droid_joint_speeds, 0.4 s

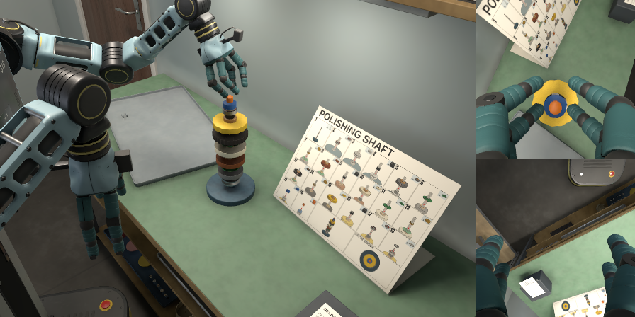R joints 49 82 -22 127 -77 115 135, 339 -333 353, 0 0 -100, 0 100 0, 112, tips 19 -66 131, 19 66 131, -19 66 131, -19 -66 131. L joints 65 10 -28 78 45 -101 85, 625 76 352, 38 -33 -87, -65 -76 0, 27, tips 19 21 131, 19 -21 131, -19 -21 131, -19 22 131. Torso joints 743. Base. Camera 453 -816 812, 16 78 -60, 98 -20 0

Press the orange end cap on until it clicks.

[0.00, 0.01, 0.00, 0.00, 0.00, 0.00, 0.00, 0.00, 0.000, 0.000, 0.000, 0.000, 0.000, 0.000, 0.000, 0.000, 0.000, 0.000, 0.000, 0.000, -0.08, 0.03, -0.03, 0.05, 0.00, 0.06, 0.01, 0.76, 0.000, 0.000, 0.000, 0.000, 0.000, 0.000, 0.000, 0.000, 0.000, 0.000, 0.000, 0.000, 0.000, 0.000, 0.000, 0.000]
